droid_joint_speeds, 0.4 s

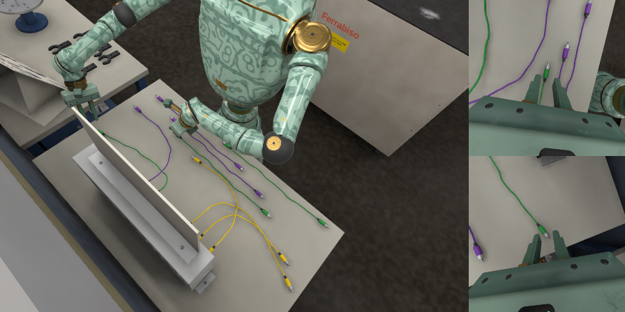R joints 49 37 -44 71 97 -86 -42, 566 -264 76, 20 39 -90, 98 -15 15, 25. L joints 70 28 -97 109 84 -65 14, 356 -6 72, 0 -42 -91, -100 -3 1, 25. Torso joints 423. Base. Camera 721 507 982, -41 -28 -87, -68 73 9

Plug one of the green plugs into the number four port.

[0.00, 0.00, 0.00, -0.01, 0.00, 0.00, -0.01, 0.78, -0.09, -0.07, -0.02, -0.12, -0.07, 0.07, -0.12, 0.78, 0.000, 0.000, 0.000, 0.000]
